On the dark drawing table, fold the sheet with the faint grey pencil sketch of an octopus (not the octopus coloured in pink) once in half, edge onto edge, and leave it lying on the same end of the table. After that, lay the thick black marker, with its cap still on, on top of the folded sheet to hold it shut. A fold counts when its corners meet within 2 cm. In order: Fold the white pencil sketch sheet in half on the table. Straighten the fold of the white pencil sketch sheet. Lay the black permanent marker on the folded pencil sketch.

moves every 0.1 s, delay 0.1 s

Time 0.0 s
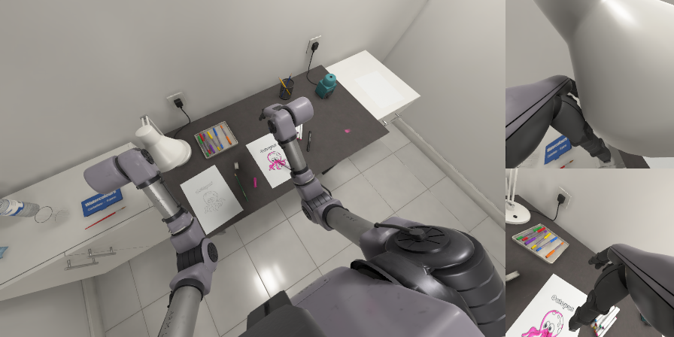C568 R516652360500600500449500586096t515488623i526605624m505606625r484606622l460602603e555645276 L403645310500600500551500414096t515512623i526395624m505394625r484394622l460398603e461635236

hold
B503504502
B512514506
B522526511
B528534515
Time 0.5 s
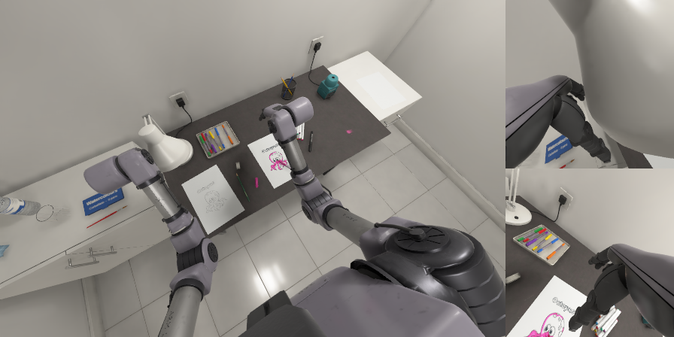C569 R512652352500600500451500587096t515488623i526605624m505606625r484606622l460602603e550644267 L398644304500600500549500413096t515512623i526395624m505394625r484394622l460398603e455634230

B529534516
B523527512
B511513506
hold
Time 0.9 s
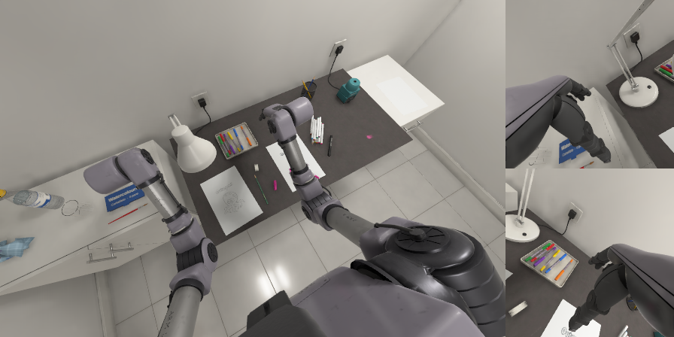C569 R518652356500600500450500587096t515488623i526605624m505606625r484606622l460602603e558644270 L405643307500600500550500413096t515512623i526395624m505394625r484394622l460398603e464635232

hold
hold
hold
hold
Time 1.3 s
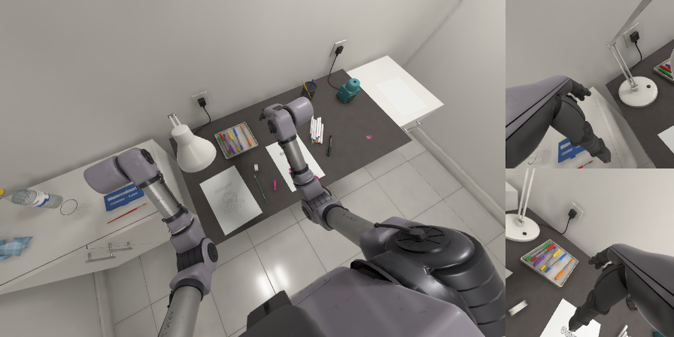C569 R522654361500600500449500586096t515488623i526605624m505606625r484606622l460602603e561646276 L409646310500600500551500414096t515512623i526395624m505394625r484394622l460398603e467637237

hold
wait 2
Lt502499500i500499499
Lt527482502i501494497m500494499r500498500
Lt554452492i502478488m500480496r499489496l499497498
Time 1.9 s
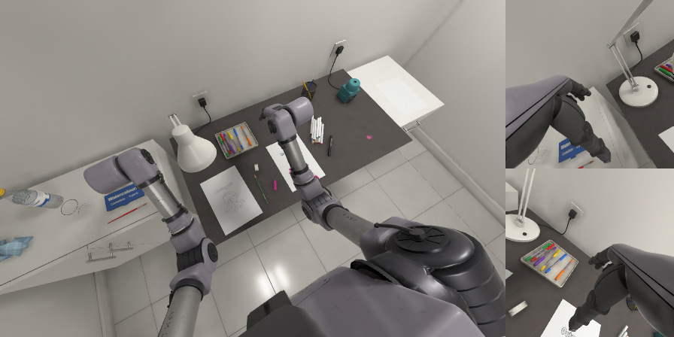C569 R522654361500600500449500586096t515488623i526605624m505606625r484606622l460602603e561646276 L409646310500600500551500414096t515512623i526395624m505394625r484394622l460398603e467637237

Lt557424473i503470481m500466487r498475488l498492494
Lt527410455i503472479m500466484r497471483l496484487
Lt490426458m500477485l496484486
Lm500489491r499490491l497487488
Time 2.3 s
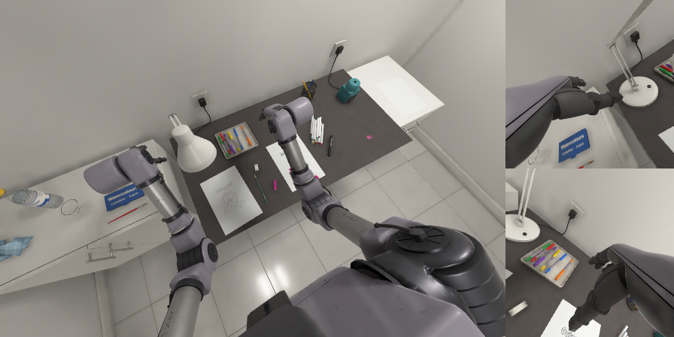C569 R522654361500600500449500586096t515488623i526605624m505606625r484606622l460602603e561646276 L409646310500600500551500414062t580441600i529366607m505361615r482371611l459392599e467637237

Li501496495m500492492r499492492l499495494
Lt491494498r499493493l499497496
R501501496500500501500t500501500i500499500m500499500r500499500 L501503499500501500500
R502504486499499503500l500499500 L504509496501504500500i500499499l499498497
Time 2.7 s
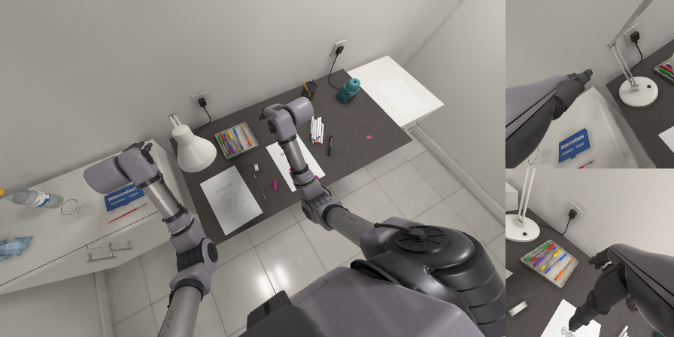C569 R522654361500600500449500586096t515488623i526605624m505606625r484606622l460602603e561646276 L409646310500600500551500414030t558397575i530358598m505347603r480357599l456380588e467637237

R503509474498497506500t500502501i500498501m500497500r500498500l500498501 L508517492503509500500
R505515460497496509500m500498500 L512526489504513500500
R506518451496495511500t500503501i500497501m500497500r500497500l501497502 L514533486505516500500
R506518449496495512500l500498501 L515534486506517499500
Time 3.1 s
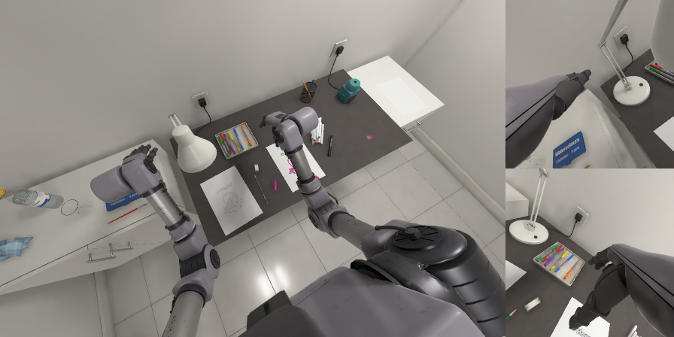C569 R523653347492600498447498585096t515490624i526604625m505604625r484604622l461601604e568646264 L412649305500600503539503408030t556396575i530357597m505346602r480355597l456378585e468637228

R506518449496494513500t500503501i500497500m500497500l500501500 L515534486506517499500
R506519448495494513500t500504501i500499500m500499500r500498500l500499501 L515534486505517500500
R506519448495494513500t500513502i500495501m500497500r500496500l500498501 L516535486505517500500
R506518449496495513500t500501500i500498500r500498500l500498501 L515534487506517499500
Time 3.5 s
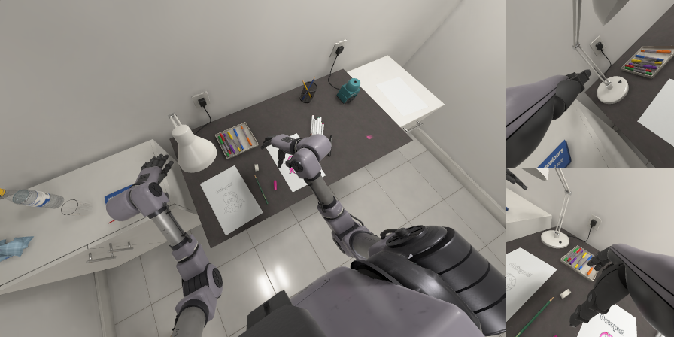C569 R525665329476597491441493580093t515493625i525600626m505601625r484602622l461599605e589651249 L419667302502599511516510402030t556396575i530357597m505346602r480355597l456378585e470648217

R505519447496495513500t500500499i500499500m500499500r500496500l501498501 L514535486506517499500
R506519448495495513500t500509501i500494501m500496501 L514534485505517499500
R506519449495494513500t500499499i500500499m500497500r500498500l500498501 L514534486505517499500
R506519449496494513500t500499500i500499500m500500499r500498500l500498501 L515535487506517499500
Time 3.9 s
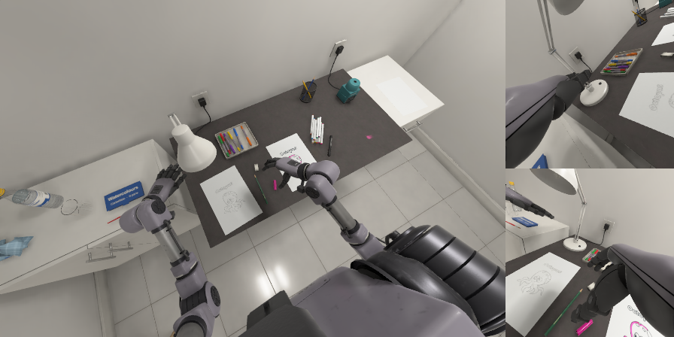C569 R527672308460590483437486576085t515498625i525597626m505599625r485597622l462596606e607644231 L425681297506598517492518402030t556396575i530357597m505346602r480355597l456378585e468652204

R506519449496495513500t500505500i500498500m500498500r500496500l501497501 L515535487506517500500
R505519449496495512500t500497499i500501500m500499500r500499500l500499500 L514534486505517500500
R506519449496495512500t500501499i500497499m500495500r500497500l500498501 L514535487505517499500
R505519449496495512500t500499499i500498499m500495500r500497500l500498501 L514535487505516499500
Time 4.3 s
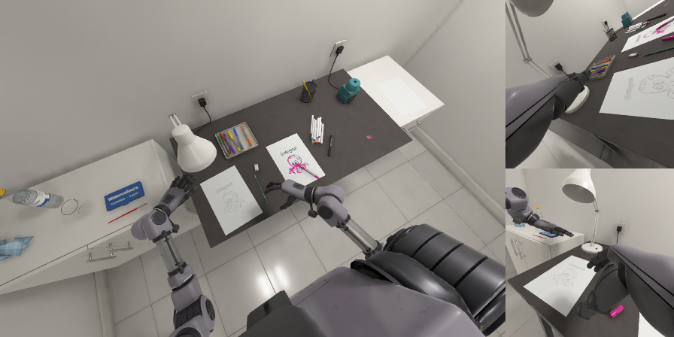C569 R529679286447581475434479572078t515503625i525594626m505596625r485594622l462593607e619633216 L432695292511597523467525409030t556396575i530357597m505346602r480355597l456378585e465653196

R505521450496494512500t500503500i500497500m500495500r500495500l501496502 L514537491505515499500
R504523450497494513500t500502500m500499500l501498501 L515543498504512500500
R500527454500495513500t500512501i499493501m500497500r500495500l501496501 L514542505503508500500
R492534462506496512500t500501500i500498500r500498500l500499500 L513535508
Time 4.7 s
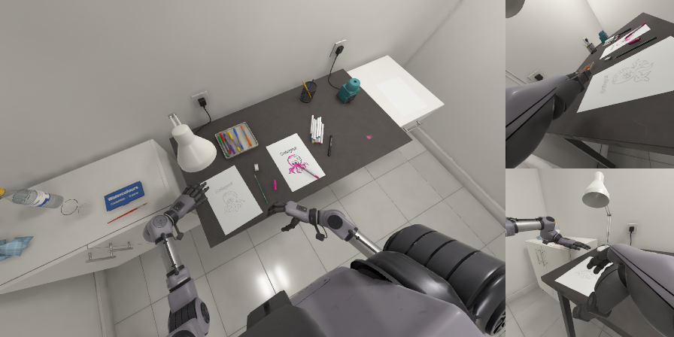C569 R531687264436569467433471568075t515502625i525592626m505591625r485590622l463590609e624625210 L438712288517595527449532420030t556396575i530357597m505346602r480355597l456378585e461652196

R485541470511497512500t500503500i500497500m500495500r500496500l501496501 L507523507
R480544476514498511500t500500499i500498499m500495500r500497500l501497500 L502510503
R480543481515499510500m500495500r500496500l501496500
R483534486512499508500t500503500i500496500m500496500 L500500500
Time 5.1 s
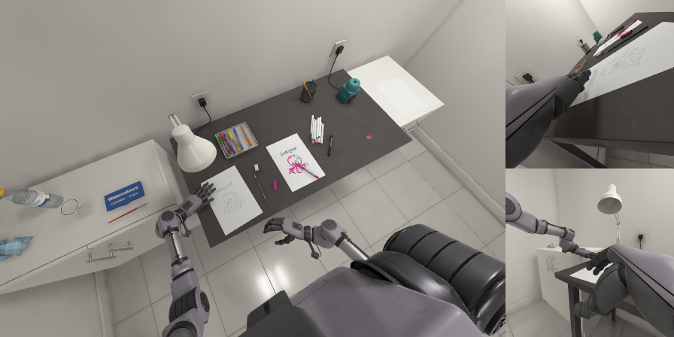C569 R526703251426562473437451561066t515507625i524588626m505587625r486586622l464586610e613631205 L442722291518594527447533422030t556396575i530357597m505346602r480355597l456378585e461652201

R488523491508499505500t500508500i500496500
R494511497504499502500t501518499i499491500m500495500
Rt499500500i500499500m500499500
Rt499495500m500501500
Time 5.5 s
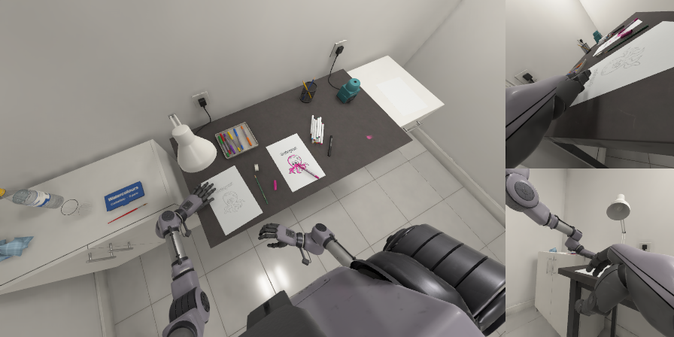C569 R520713247421558481442439553052t516515624i524582625m505583625r486584622l464584609e603638207 L442722291518595527447533422030t556396575i530357597m505346602r480355597l456378585e461652201

R500500500500500500500t499491500
hold
hold
L500501500
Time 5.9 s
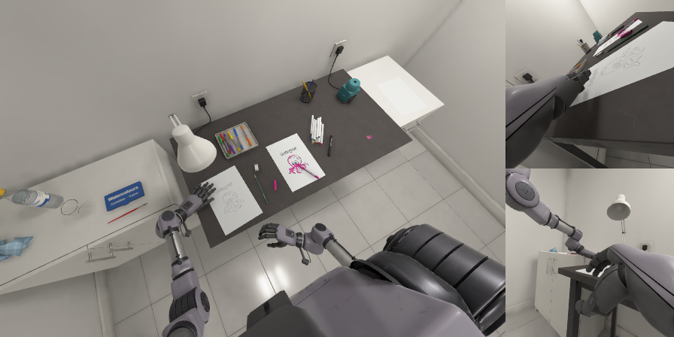C569 R520713247421558481442439553058t515511624i524583625m505583625r486584622l464584609e603638207 L442722291518595527447533422030t556396575i530357597m505346602r480355597l456378585e461652201

L500503500
L500505500
L499506500
L499506500
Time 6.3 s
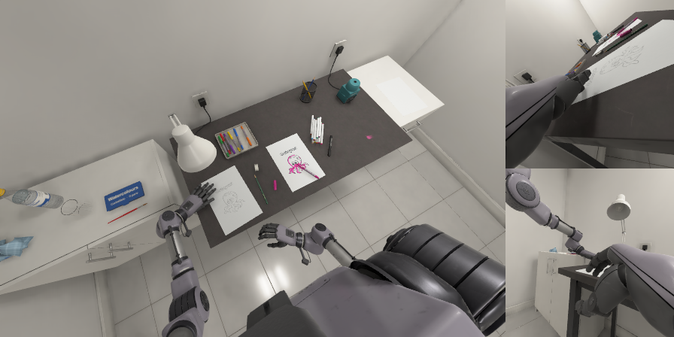C569 R520713247421558481442439553058t515511624i524583625m505583625r486584622l464584609e603638207 L442724291518595527447533422030t556396575i530357597m505346602r480355597l456378585e461651202

L499505500
L500506500
L501506500
L501506500
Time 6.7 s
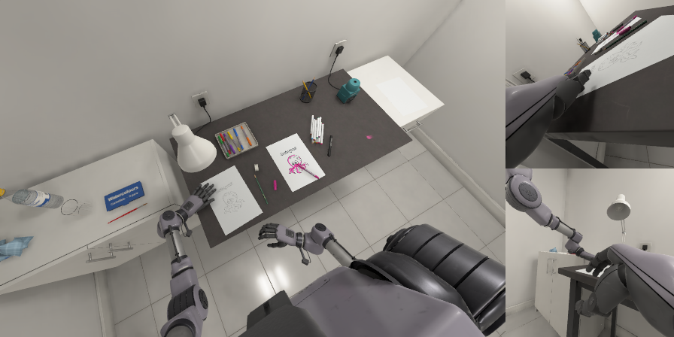C569 R520713247421558481442439553058t515511624i524583625m505583625r486584622l464584609e603638207 L442726291518595527447533422030t556396575i530357597m505346602r480355597l456378585e460651203

L500505500
L500506500
L499506500
L500505500
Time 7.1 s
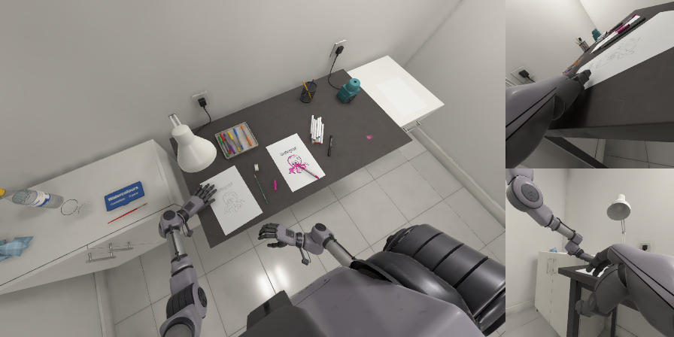C569 R520713247421558481442439553058t515511624i524583625m505583625r486584622l464584609e603638207 L442728291518595527447533422030t556396575i530357597m505346601r480355597l456378585e459651204

L500506500
L500500500m500502502r500501501
hold
L501499499m500503503
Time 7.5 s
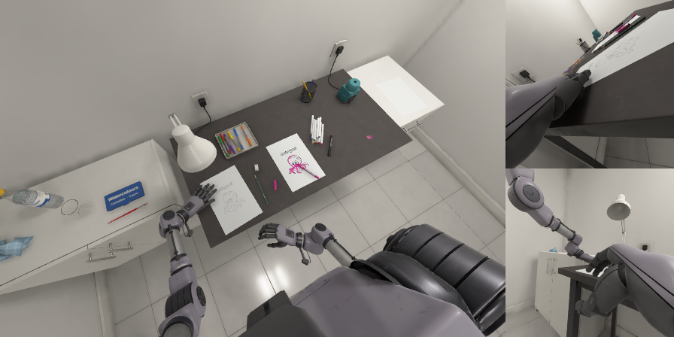C569 R519709243421558481442439553058t515511624i524583625m505583625r486584622l464584609e602635203 L441725288518594528446533422030t556396575i530356596m505346601r480355597l456378585e457647202

hold
Lm500502503
Lm500502503
L500502500
